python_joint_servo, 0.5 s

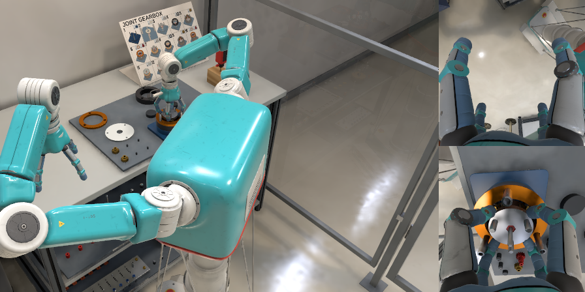R joints 73 100 -78 134 -85 73 -55, 317 -382 946, 1 0 -100, 26 -97 0, 57, tips 0 -37 123, 35 0 122, 0 33 122, -35 0 122. L joints 97 76 -46 115 -54 115 -16, 321 270 1205, 0 0 -100, 0 -100 0, 126, tips 0 73 123, 73 0 123, 0 -73 123, -73 0 123. Torso joints 431. Base. Camera -266 888 1947, 21 -74 -64, -94 -33 6
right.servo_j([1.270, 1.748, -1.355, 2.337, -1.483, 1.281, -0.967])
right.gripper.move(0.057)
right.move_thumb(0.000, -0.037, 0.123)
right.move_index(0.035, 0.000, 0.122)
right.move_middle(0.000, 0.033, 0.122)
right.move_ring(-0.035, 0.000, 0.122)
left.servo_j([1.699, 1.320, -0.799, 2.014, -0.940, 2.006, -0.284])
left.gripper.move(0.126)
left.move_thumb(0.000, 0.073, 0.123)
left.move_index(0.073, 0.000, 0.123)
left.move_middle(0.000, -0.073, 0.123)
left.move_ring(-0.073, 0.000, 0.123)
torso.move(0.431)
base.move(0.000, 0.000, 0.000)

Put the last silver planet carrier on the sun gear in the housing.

right.servo_j([1.268, 1.746, -1.356, 2.336, -1.488, 1.279, -0.964])
right.gripper.move(0.068)
right.move_thumb(0.000, -0.043, 0.123)
right.move_index(0.040, 0.000, 0.123)
right.move_middle(0.000, 0.039, 0.122)
right.move_ring(-0.041, 0.000, 0.123)
